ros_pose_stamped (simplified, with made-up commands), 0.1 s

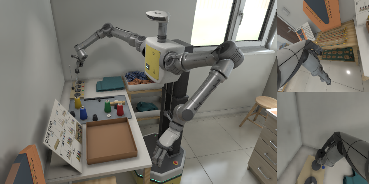R 566 -735 172, 33 -10 -94, -30 -95 0, 18, tips 15 27 134, 17 74 136, 7 48 71, -11 45 63. L 378 618 214, 0 0 -100, -92 -40 0, 104, tips 9 10 133, 25 -112 135, 6 -113 135, -11 -113 131. Base. Camera 784 1187 948, -37 -79 -49, -91 42 2
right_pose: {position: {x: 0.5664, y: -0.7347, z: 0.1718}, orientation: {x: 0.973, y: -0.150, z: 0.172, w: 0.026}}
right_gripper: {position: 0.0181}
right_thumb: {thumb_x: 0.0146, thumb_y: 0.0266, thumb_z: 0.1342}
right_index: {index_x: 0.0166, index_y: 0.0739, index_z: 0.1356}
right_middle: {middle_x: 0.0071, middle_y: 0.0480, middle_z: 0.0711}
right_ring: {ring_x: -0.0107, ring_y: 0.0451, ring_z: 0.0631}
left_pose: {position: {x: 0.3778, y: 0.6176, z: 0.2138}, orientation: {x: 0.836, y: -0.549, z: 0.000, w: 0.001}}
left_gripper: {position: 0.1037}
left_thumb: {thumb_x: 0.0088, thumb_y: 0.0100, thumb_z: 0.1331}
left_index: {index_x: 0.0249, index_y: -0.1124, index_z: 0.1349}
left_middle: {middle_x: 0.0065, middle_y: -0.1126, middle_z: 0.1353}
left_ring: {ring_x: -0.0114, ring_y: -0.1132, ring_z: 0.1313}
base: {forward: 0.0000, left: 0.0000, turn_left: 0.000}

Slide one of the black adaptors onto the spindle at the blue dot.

right_pose: {position: {x: 0.5664, y: -0.7348, z: 0.1359}, orientation: {x: 0.974, y: -0.148, z: 0.172, w: 0.026}}
right_gripper: {position: 0.0032}
right_thumb: {thumb_x: 0.0136, thumb_y: 0.0316, thumb_z: 0.1332}
right_index: {index_x: 0.0171, index_y: 0.0682, index_z: 0.1345}
right_middle: {middle_x: 0.0071, middle_y: 0.0480, middle_z: 0.0708}
right_ring: {ring_x: -0.0106, ring_y: 0.0444, ring_z: 0.0627}
left_pose: {position: {x: 0.3778, y: 0.6175, z: 0.2138}, orientation: {x: 0.836, y: -0.549, z: 0.000, w: 0.001}}
base: {forward: 0.0000, left: -0.0001, turn_left: 0.000}
